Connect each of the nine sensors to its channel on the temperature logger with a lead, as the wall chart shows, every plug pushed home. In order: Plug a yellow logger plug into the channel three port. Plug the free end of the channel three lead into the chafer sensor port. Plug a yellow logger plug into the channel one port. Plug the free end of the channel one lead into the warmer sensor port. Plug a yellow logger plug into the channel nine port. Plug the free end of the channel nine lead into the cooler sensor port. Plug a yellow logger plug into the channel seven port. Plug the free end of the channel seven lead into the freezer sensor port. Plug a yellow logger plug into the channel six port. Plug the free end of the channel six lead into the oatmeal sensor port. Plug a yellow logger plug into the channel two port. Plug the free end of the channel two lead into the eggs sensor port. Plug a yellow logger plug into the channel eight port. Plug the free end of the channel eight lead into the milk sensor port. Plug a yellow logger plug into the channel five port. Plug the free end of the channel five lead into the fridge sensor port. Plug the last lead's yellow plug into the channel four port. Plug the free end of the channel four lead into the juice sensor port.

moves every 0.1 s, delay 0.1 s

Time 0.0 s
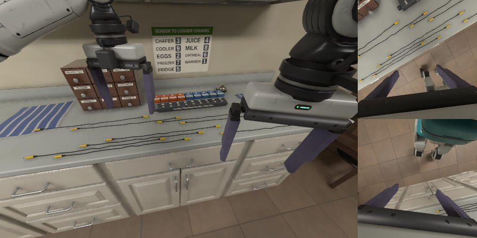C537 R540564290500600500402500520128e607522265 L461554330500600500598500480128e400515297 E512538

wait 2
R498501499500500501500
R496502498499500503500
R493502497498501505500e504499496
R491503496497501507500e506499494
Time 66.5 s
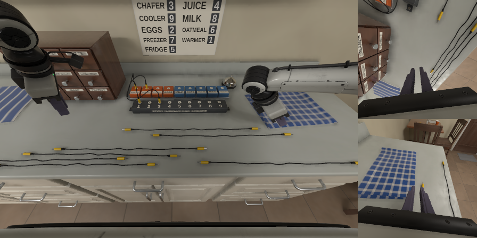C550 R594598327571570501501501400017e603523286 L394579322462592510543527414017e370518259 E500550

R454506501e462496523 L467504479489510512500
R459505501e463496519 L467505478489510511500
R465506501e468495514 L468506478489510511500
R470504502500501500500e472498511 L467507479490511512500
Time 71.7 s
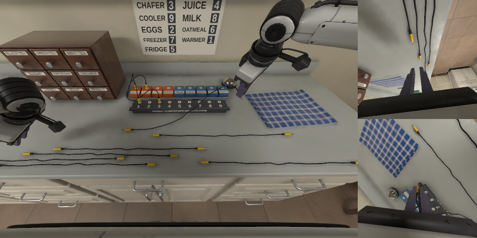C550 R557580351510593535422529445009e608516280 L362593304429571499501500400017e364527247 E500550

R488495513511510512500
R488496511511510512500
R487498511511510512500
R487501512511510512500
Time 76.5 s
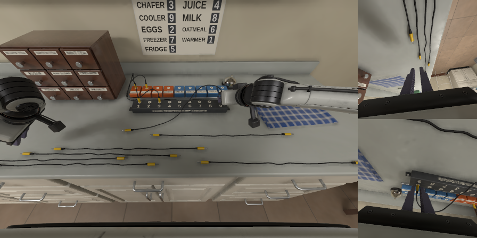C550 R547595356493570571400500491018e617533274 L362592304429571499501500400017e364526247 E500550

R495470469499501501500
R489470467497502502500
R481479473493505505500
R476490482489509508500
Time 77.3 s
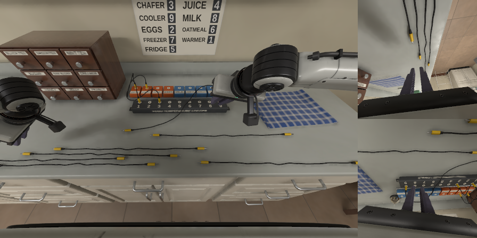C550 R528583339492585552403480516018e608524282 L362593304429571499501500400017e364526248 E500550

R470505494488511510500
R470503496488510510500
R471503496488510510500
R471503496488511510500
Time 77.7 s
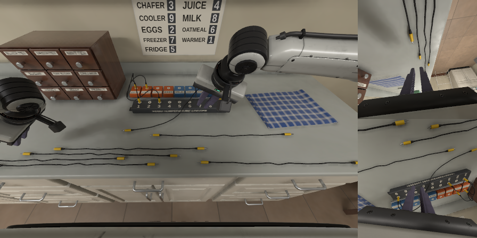C550 R515585337486592538411472537018e598524290 L362593304429571499501500400017e364526248 E500550

R471504495488511510500
R471504495489510510500
R471504495489510510500
R471504496489511511500
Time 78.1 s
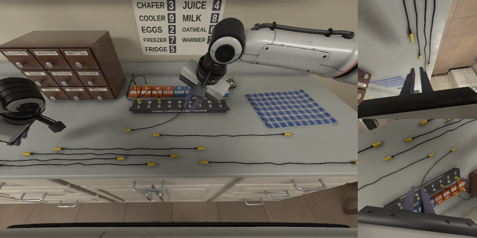C550 R504586335479594526422468554018e590528294 L362593304429571499501500400017e364526248 E500550

R471504496488511511500e485507507
R471504495488510510500
R470504494489510510500
R470503495489511510500
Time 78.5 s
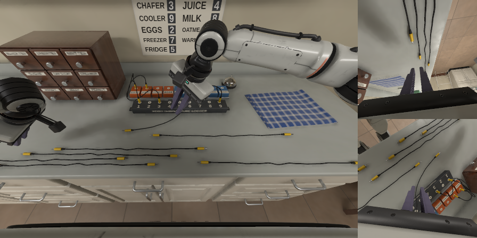C550 R489589332466593511440469573018e583532297 L362593304429571499501500400017e364526248 E500550

R471503496488511510500
R471505496488511510500
R471505495489511510500
R470503494489511510500
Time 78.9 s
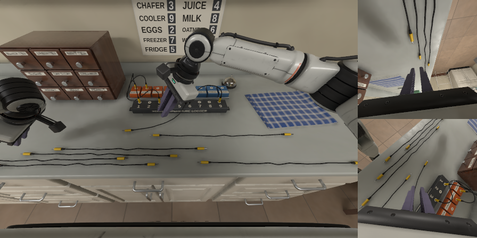C550 R476590330453588502458476587018e577538299 L362593304429571499501500400017e364526248 E500550

R470504494489511511500e490512502
R470507494488511511500
R472509495488511510500
R473510496489510510500
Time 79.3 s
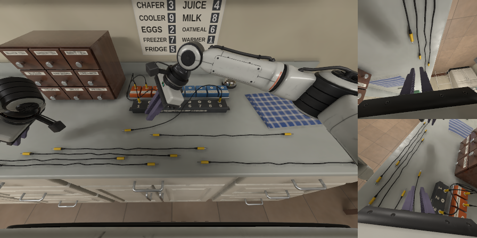C550 R463593328440580495476488596018e573544300 L362592304429571499501500400017e364526247 E500550

R477514497489510510500
R481518498490510509500
R486517499493508507500
R491514499495505504500
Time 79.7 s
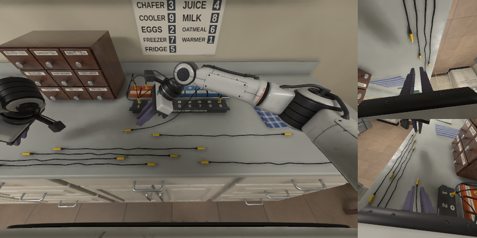C550 R456600327430572493489499599018e570554298 L362592304429571499501500400017e364526247 E500550

R496508499498502502500
hold
hold
hold
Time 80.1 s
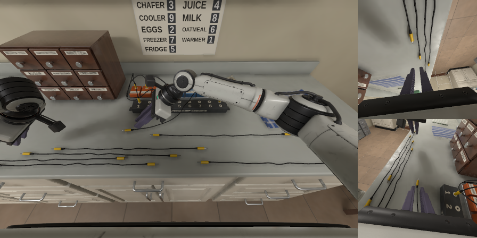C550 R455601327430571493490500600018e570556298 L362592304429571499501500400017e364526247 E500550

hold
R490504499
R479508497
R475512496499500500500
R478514498
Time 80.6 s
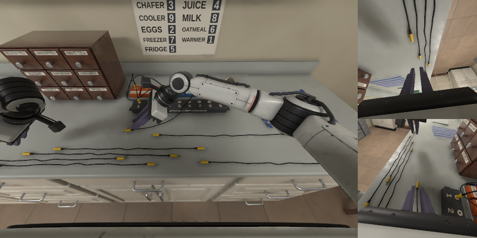C550 R449604326430571493490500599018e563557298 L362592304429571499501500400017e364526247 E500550

R486515499
R494513499e494503499
R498508500
hold
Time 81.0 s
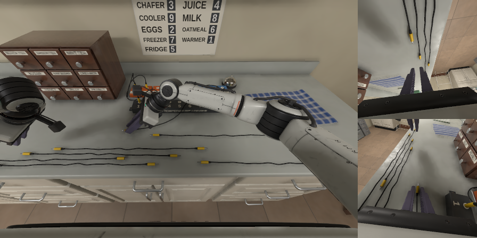C550 R444610325430571492490501600018e559559298 L362593304429571499501500400017e364526248 E500550

hold
R500501500500500500483
hold
hold
hold
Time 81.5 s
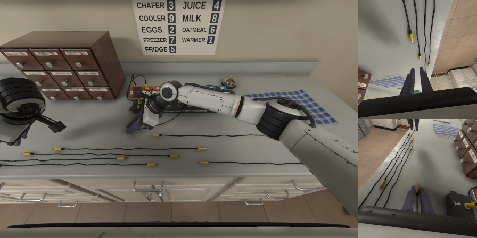C550 R444610326429570493490501600009e560559298 L362593304429571499501500400017e364526248 E500550

hold
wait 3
R500490497501499499500
R500478494503498498500
R502466494506495495500
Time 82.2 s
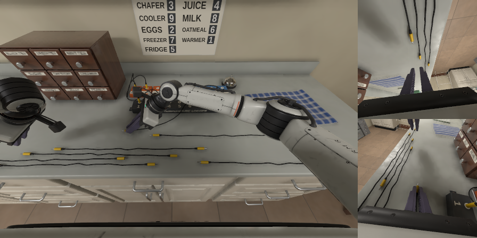C550 R444607325430571493489499599008e560556298 L362593304429571499501500400017e364526247 E500550

R507462495508492492500
R516461498510490491500
R526463501511489490500
R534468506512489490500e512466503
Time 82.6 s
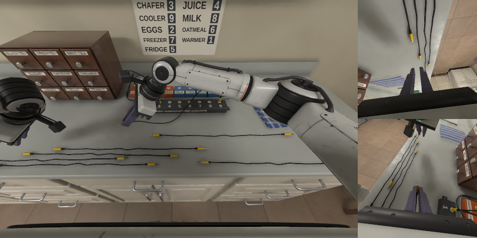C550 R449591323440580496477488596008e562542301 L362593304429571499501500400017e364526248 E500550

R538474510512489490500e516469501
R540480512511488490500
R540484513511489490500
R540487513512489490500
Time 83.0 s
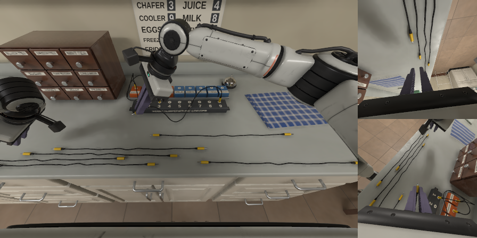C550 R468579328454589503456474586008e569531301 L362593304429571499501500400017e364526248 E500550

R541487513512489489500
R541488515512489489500
R539489518512489490500e517484494
R537490522511489490500
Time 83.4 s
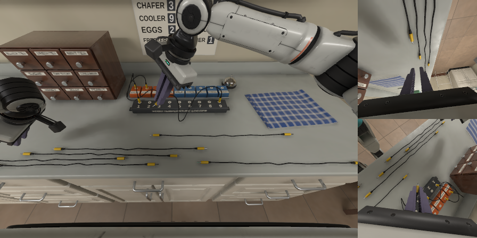C550 R484574334465593512440468573008e578525299 L362593304429571499501500400017e364526248 E500550

R536491526511490489500
R533493530512490490500
R530494533512489490500
R528495536512489490500
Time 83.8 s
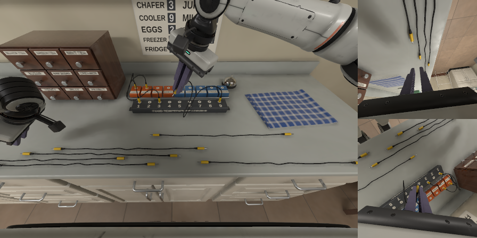C550 R501570348478594525422467554008e582521297 L362592304429571499501500400017e364526247 E500550

R526496537513489490500
R523497537513489490500e501494499
R522497537513490490500e501494499
R522497537513490490500
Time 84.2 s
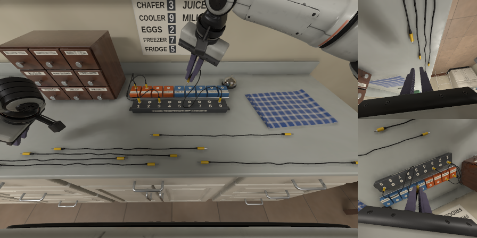C550 R510569362485591538411471536008e583519296 L362593304429571499501500400017e364526248 E500550

R524498537512489490500
R525501536512489490500
R523506535513489490500
R519516532513489490500
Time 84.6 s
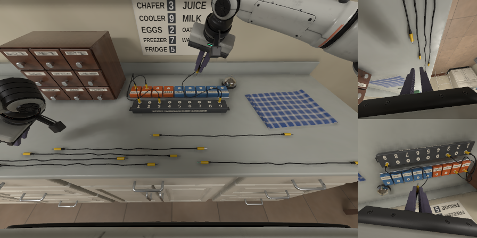C550 R522570380492584554403482513008e585521296 L362593304429571499501500400017e364526248 E500550

R516526527512490491500e508513499
R511533518512490491500e510515498
R505536510511491492500e509516498
R501533504509493494500e505517500
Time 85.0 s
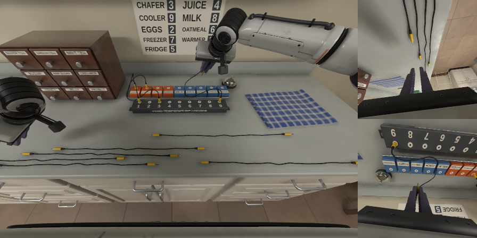C550 R527583389494574567400495496008e588528295 L362592304429571499501500400017e364526247 E500550

R499528502506495495500e504515499
R499522500503497497500 Le500501500
R500516500
R501509500
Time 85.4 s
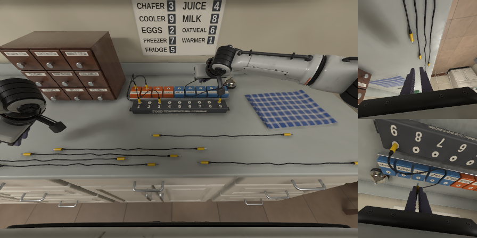C550 R527593390494571571400501491008e589534295 L362593304429571499501500400017e364526247 E500550

R501504500
hold
R500501500
hold
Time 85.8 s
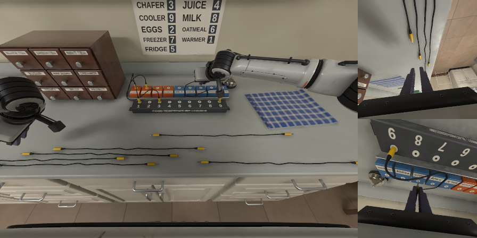C550 R527594390494571571400500491008e589534295 L362592304429571499501500400017e364526247 E500550

hold
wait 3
R501502500
R501504500
R501505500
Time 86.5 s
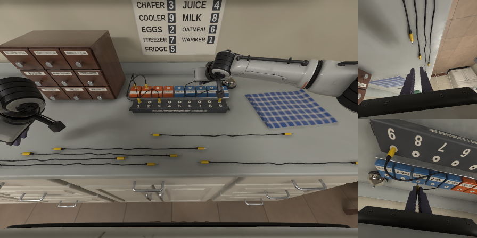C550 R527595390494571571400500491008e589535295 L362592304429571499501500400017e364526247 E500550

R500505500
R500505500
R500505500
hold
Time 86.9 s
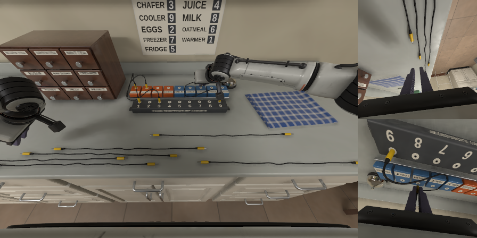C550 R527597390494570571400500491008e589536295 L362592304429571499501500400017e364526248 E500550

hold
R500502500
hold
R500503500
R500506500
R500510500
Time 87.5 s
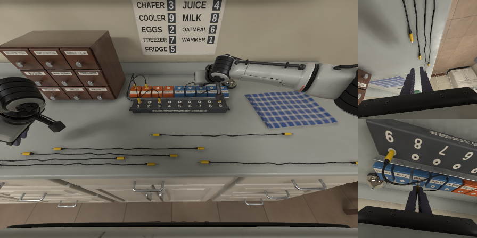C550 R527598390494570571400500491008e589536295 L362592304429571499501500400017e364526248 E500550

R500512500e499502500
R500514499e499502500
R500514498
hold
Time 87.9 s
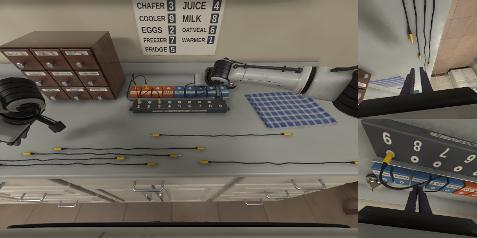C550 R527600390494569572400500491008e589537296 L362592304429571499501500400017e364526248 E500550

hold
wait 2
R501506498497500500514
R501502498497500500509
R501501499498500500500
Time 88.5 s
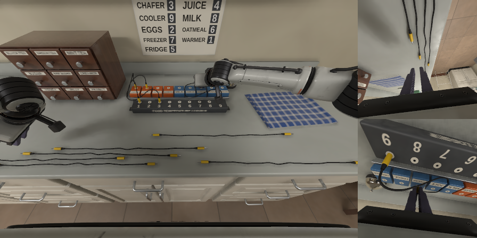C550 R528600390494570572400500491008e589537295 L362592304429571499501500400017e364526248 E500550

R500499499
R500493494
R501488488
R502481480
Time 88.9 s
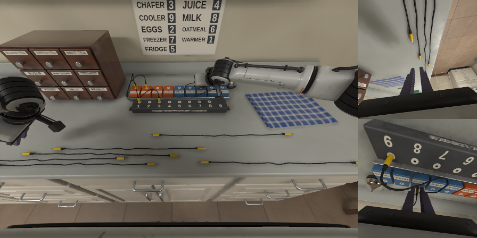C550 R528598387494570571400500491017e591535294 L362592304429571499501500400017e364526247 E500550

R503475473
R504469468499499499500e520480488
R505466465498498498500e519476487
R505469468494495494500
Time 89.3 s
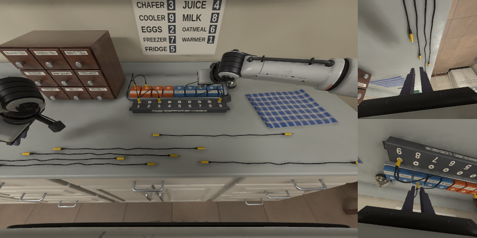C550 R530584373493571570401501489017e599527289 L362592304429571499501500400017e364526247 E500550

R504474473491491490500
R508480475489490488500
R514484475488490488500
R518488475489489488500
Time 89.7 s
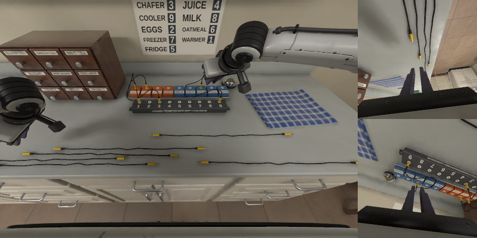C550 R534575362497581558404515475017e602519286 L362592304429571499501500400017e364526247 E500550

R522493477489489488500
R526497479489490488500
R527499480489490488500
R528502481489489488500e507493492
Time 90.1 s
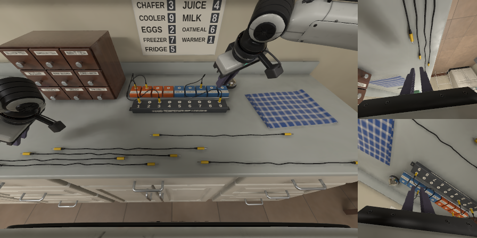C550 R544573352504589545414525456017e606515282 L362592304429571499501500400017e364526247 E500550

R529503482489489488500e506493493
R529503483489490488500
R529504483489490488500
R529504483489490488500
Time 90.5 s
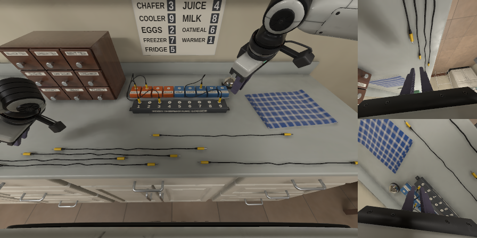C550 R555575345512594533426531440017e609514279 L362593304429571499501500400017e364526248 E500550

R529503483489490488500
R528503483490490488500
R528503482490490488500
R529504482489490488500
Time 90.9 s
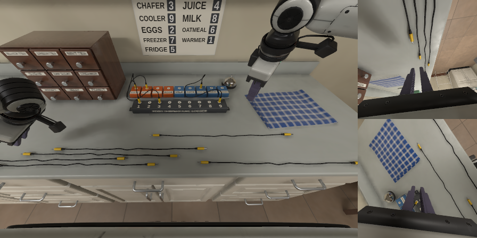C550 R568576337525595521442532425017e611514277 L362593304429571499501500400017e364526248 E500550

R529504482489490488500e503497495
R529505483490490488500e504496494
R529506483490490488500
R528509484489490488500
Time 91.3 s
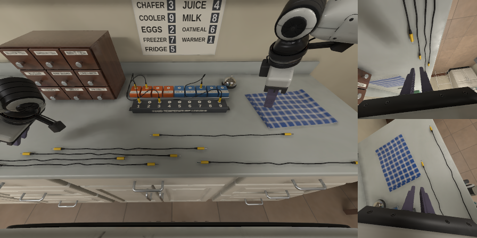C550 R581578329539591511461528412017e613513274 L362593304429571499501500400017e364526248 E500550

R526513485489490488500
R524518487490490488500
R521523489490490488500
R517527491489490488500
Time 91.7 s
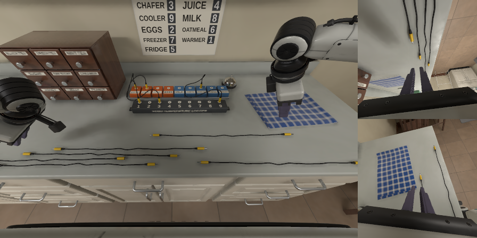C550 R593586323556583504482517403017e614516275 L362593304429571499501500400017e364526248 E500550

R512530494489490489500
R509528497491490490500
R506525498492491491500
R504520498495494494500e489506511
